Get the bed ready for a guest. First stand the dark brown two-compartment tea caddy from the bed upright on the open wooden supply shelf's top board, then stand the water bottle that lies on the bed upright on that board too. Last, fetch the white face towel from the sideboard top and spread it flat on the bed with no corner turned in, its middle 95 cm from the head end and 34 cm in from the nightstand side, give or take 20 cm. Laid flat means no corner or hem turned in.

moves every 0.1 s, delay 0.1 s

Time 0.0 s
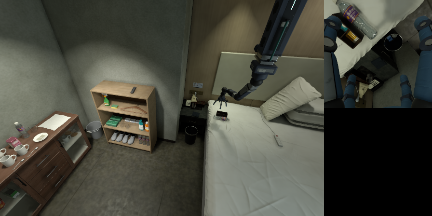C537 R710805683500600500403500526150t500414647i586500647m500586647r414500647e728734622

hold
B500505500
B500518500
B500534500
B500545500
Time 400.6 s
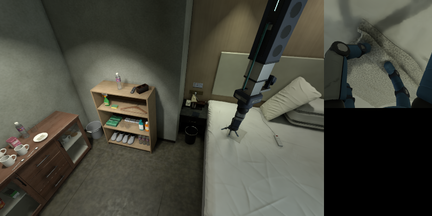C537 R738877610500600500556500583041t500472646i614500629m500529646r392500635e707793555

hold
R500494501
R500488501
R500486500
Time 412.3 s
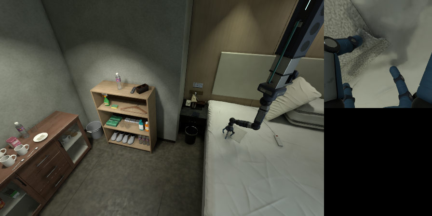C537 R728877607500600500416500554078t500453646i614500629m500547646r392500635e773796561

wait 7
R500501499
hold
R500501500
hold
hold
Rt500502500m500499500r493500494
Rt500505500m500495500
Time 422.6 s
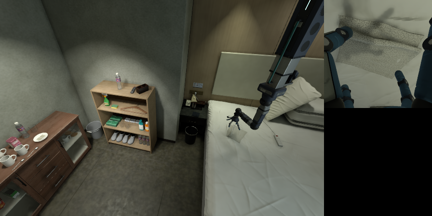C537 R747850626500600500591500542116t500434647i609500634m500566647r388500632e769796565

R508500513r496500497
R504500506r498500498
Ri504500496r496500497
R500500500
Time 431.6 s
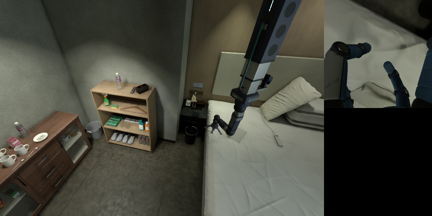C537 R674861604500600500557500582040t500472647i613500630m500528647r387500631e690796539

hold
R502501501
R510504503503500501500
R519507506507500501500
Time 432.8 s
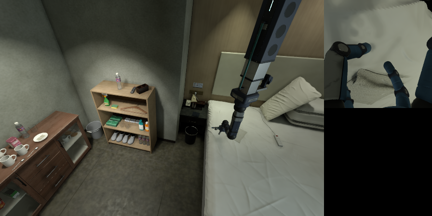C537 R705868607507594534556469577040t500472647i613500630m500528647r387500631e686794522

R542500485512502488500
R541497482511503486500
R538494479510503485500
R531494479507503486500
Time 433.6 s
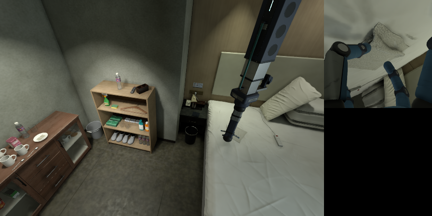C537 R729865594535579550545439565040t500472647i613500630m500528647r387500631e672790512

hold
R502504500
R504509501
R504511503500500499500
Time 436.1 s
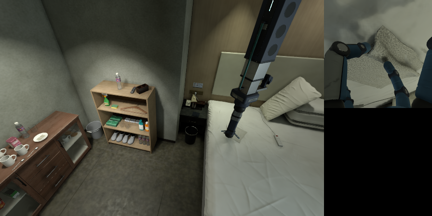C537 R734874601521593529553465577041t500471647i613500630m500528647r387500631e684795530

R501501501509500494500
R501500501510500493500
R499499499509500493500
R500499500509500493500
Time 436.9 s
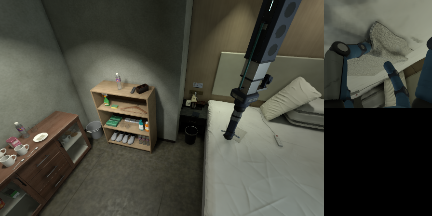C537 R735873602536578551545438564041t500471647i613500630m500528647r387500631e677793521

R499498499509500493500
R498498499508500494500
R499498499506500496500t500501500
Rt500502500
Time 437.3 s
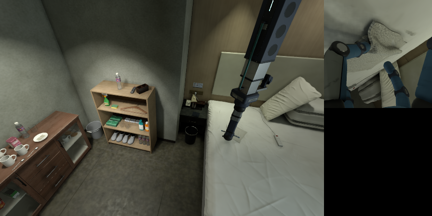C537 R735872602543568560538426556042t500470647i613500630m500528647r387500631e676792518

hold
hold
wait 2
R501500501
R501501501
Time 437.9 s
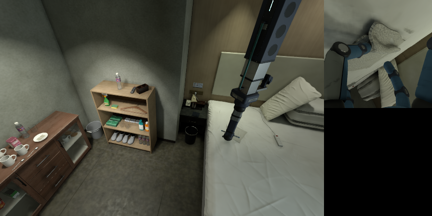C537 R735871602543567561538425555040t500472647i613500630m500528647r387500631e676792518

hold
R500500500
hold
hold
R501501502
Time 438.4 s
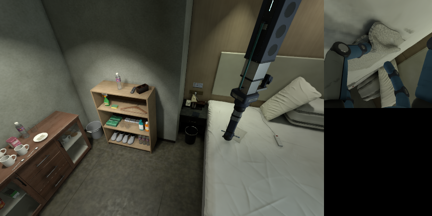C537 R735872602543567561538425555040t500472647i613500630m500528647r387500631e676792519

R502502504
R502502505500500501500
R501501505
R501501505
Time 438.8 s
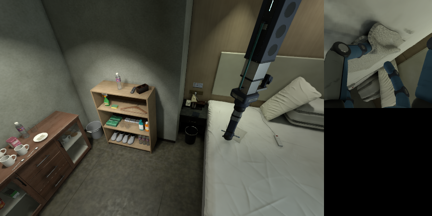C537 R736872604543567561538426555040t500472647i613500630m500528647r387500631e677793520

R501500506
R501500506501499501500
R500500505
R500500503
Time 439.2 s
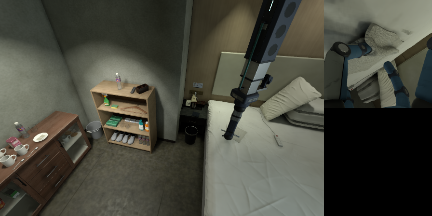C537 R736872606541567562539426554040t500472647i613500630m500528647r387500631e678794522

R500500501
hold
hold
R500500502
R500500504
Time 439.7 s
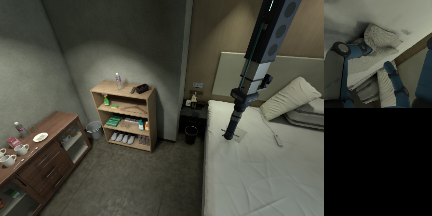C537 R736872607541567562539426555040t500472647i613500630m500528647r387500631e679794522

R501500505
R501501504500500501500
R500500505
R500500505
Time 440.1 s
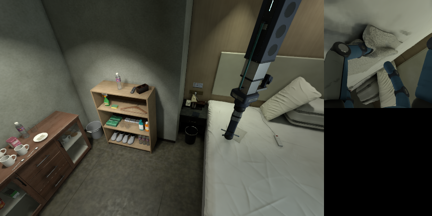C537 R736873609541567562539426555040t500472647i613500630m500528647r387500631e680794523

R501500503501500500500
hold
hold
hold
R500500501499497500500
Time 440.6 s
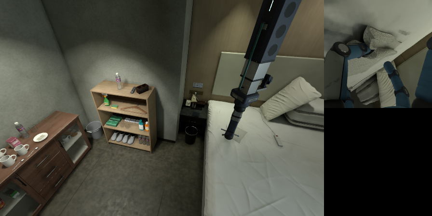C537 R737872610541567562539425554040t500472647i613500630m500528647r387500631e680794523

R500500501497494501500
R500500501497493501500
R500500501497492501500
R500500501497492501500
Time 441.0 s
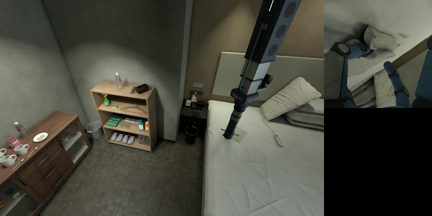C537 R736873610535569563535428560040t500472647i613500630m500528647r387500631e679794527

R501500502497493500500
R501500502498493500500
R500500501498493501500
R500500501497493501500
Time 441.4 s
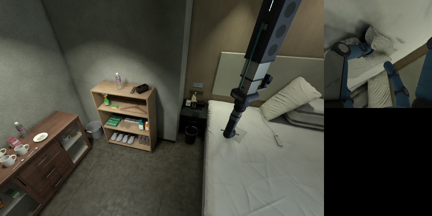C537 R736873611527572564528430566040t500472647i613500630m500528647r387500631e679795530

R500500502497493501500
hold
hold
hold
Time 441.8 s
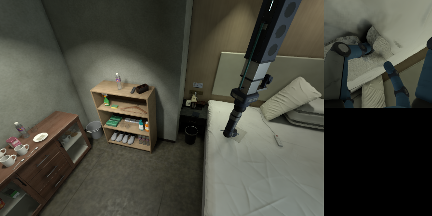C537 R736873611522574563524433570040t500472647i613500630m500528647r387500631e680795532

hold
R501500502496499501500
R501501503491498502500
R501501505490498503500
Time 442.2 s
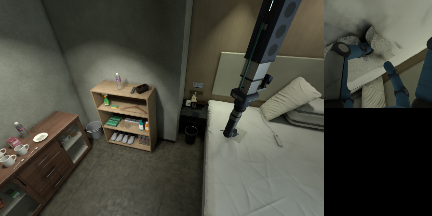C537 R736873611520577560524436573040t500472647i613500630m500528647r387500631e682796533

R500501505490498503500
R500501505490497503500
R500501505490498503500t500499500
R500502504490498503500
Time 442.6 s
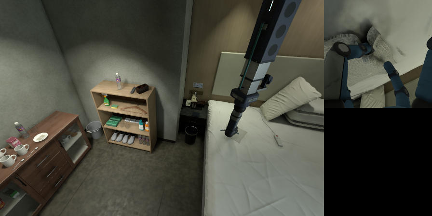C537 R736874613515586549524449583040t500472647i613500630m500528647r387500631e688796536

R500502504491498503500
R500501503494499502500t500499500
hold
hold
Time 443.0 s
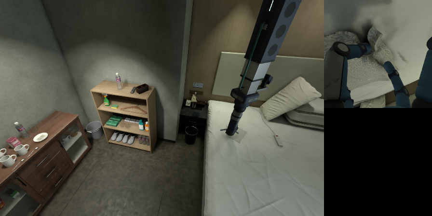C537 R736874614511591539523459588040t500472647i613500630m500528647r387500631e691796540

hold
R501500500
R500500499
R497500497
R495500495
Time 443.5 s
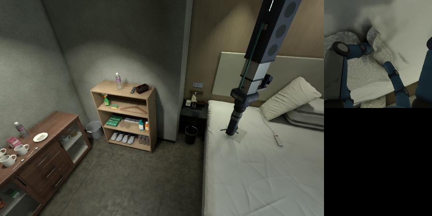C537 R736874614511591539524459588040t500472646i613500630m500528647r387500631e691796539

R495500495
R497500497
hold
hold
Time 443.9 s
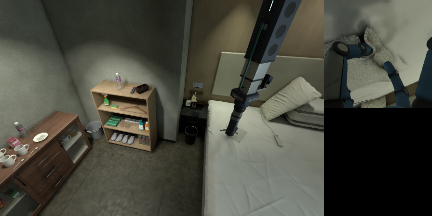C537 R734874612511591539524459588040t500472646i613500630m500528647r387500631e689796538

hold
R499501500t500503500m500496500r498500498
Rt500505500m500494500
R499501499
R499501499t500505500m500494500
Rt500505500m500494500
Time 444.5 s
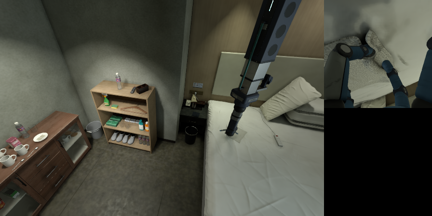C537 R734875612511591539524459588029t500477646i613500630m500522647r388500632e689796537

R499502500t500505500m500494500
Rt500505500m500494499
Rt500505500m500494499
R499501499t500505500m500494500
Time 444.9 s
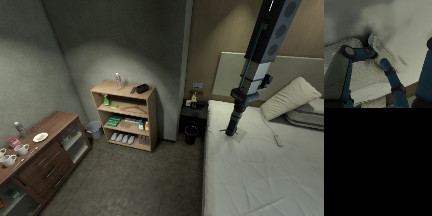C537 R733875612511591539524459588016t500483647i613500630m500515646r388500632e689796537

Rt500505500
R499501499t500505500m500495500
R499501500t500505500m500494500
R499502500t500505500m500494500
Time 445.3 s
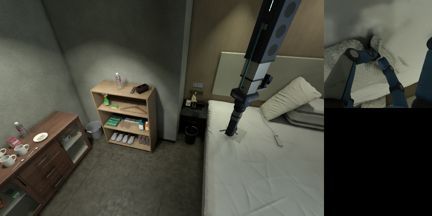C537 R733876612511591539524459588004t500489647i613500630m500510647r388500632e689796537

Rt500505500m500494500
Rt500506499m500492500
Rt500503499m500491501
Rt500513493i499500500m500480488r499500499
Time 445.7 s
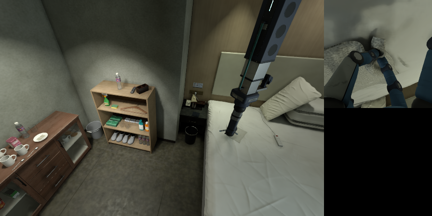C537 R733876612511591539524459588001t500491648i613500630m500509651r388500632e689796537

Rt500523485i497500503m500465472r501500501
Rt500531478i494500505m500457458r505500504
Ri494500505m500456460r506500505
Rt500527480i493500505r507500505
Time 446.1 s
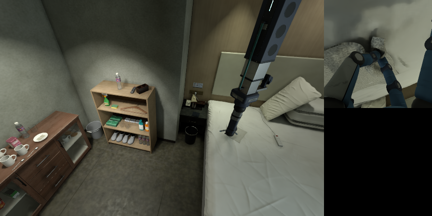C537 R733876612511591539524459588000t500495646i608500635m500509650r392500635e689796537

R498496498502502499500i494500504r506500504
R496492496505506498500i496500503
R494490494507509498500i495500503r505500503
R494489495508510497500r506500503
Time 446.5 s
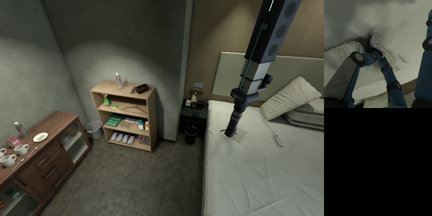C537 R732873610516588544529453583000t500495646i602500640m500509650r399500640e685796532

R493490496508511496500i498500501r506500503
R490491496508511496500i497500501r505500503
R488493497507511497500i497500502r506500503
R486495498506510497500i496500502
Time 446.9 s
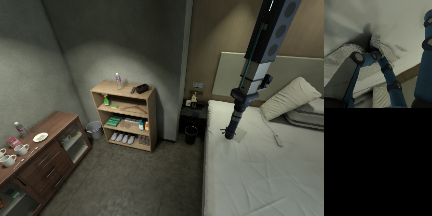C537 R728869609528582550540443572000t500496646i597500642m500510650r406500643e682794522

R485497499505510496500t500526481i496500502r503500501
R485498499505510497500i498500501r502500501
R485499500505509497500i498500501
R485498502505508497500i498500501
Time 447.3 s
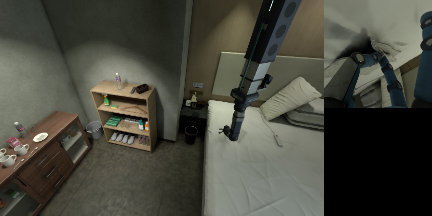C537 R722868608540576551547435561000t500500643i594500644m501511651r409500645e692793518

R488498501503506498500t500521484r501500500
hold
Ri499500500
hold
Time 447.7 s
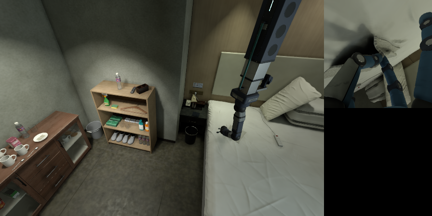C537 R719867608544574551549433556000t500501643i592500645m501511651r411500645e697794520

Ri499500500
Ri498500500
hold
hold
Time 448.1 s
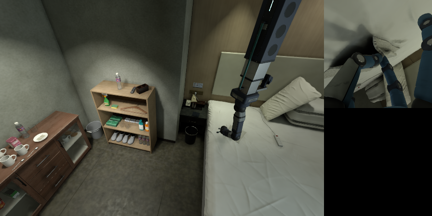C537 R719867609544574551549433556000t500501643i589500645m501511651r410500645e697794520

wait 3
R498504501501500499500
R497507502502500498500
R496508503502500498500
R496509502502500498500
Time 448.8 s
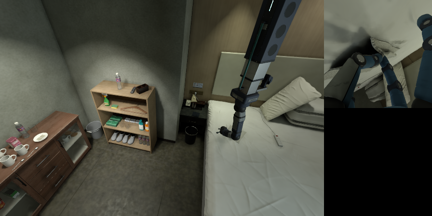C537 R718869609545573552547431555000t500501643i589500645m501511651r410500645e697794522

R497508502502500498500
R497507502502500498500
hold
R499502500
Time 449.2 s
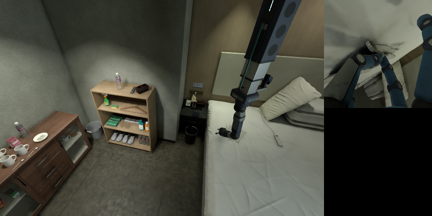C537 R717872610547570554545428553000t500501643i589500645m501511651r410500645e697795525

hold
R500500500
hold
hold
hold
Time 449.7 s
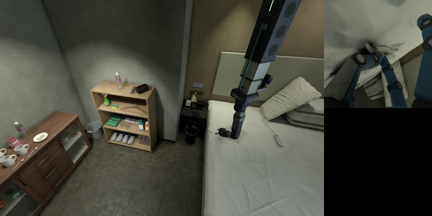C537 R717872610547570554545428553000t500501643i589500645m501511651r410500645e697795525

R498501497501500500500
R497501494501500499500
R497501492501500499500
R496501493502500499500
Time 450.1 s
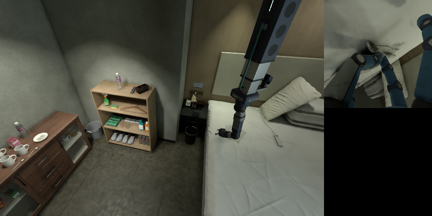C537 R716873608548569555545427552000t500501643i589500645m501511651r410500645e699795525

R496502493
R496501494501500499500
hold
hold
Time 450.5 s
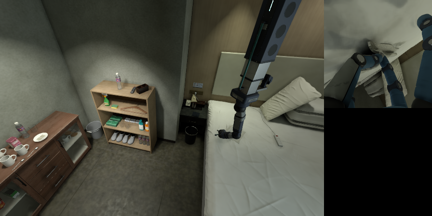C537 R714873606548567556544426551000t500501643i589500645m501511651r410500645e701794526

hold
hold
R501497501498505503500
R503494502495511506500
R503493504494514507500
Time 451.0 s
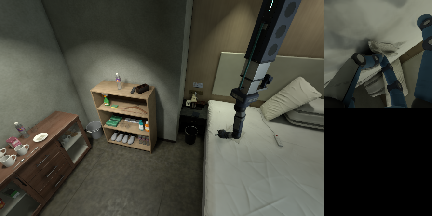C537 R715872606549570552549428550000t500501643i589500645m501511651r410500645e699795526

R503493504494514507500
R503493503494513507500
R504494503494514506500
R503495503495515506500
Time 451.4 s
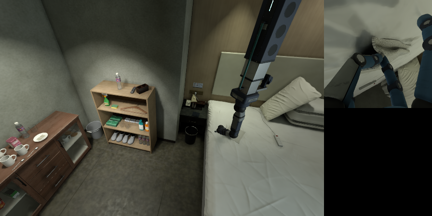C537 R716870606550579535566439544000t500501643i589500645m501511651r410500645e693796533

R502496503496515506500
R502497502497515506500
R501498502498515506500
R501499502498515506500
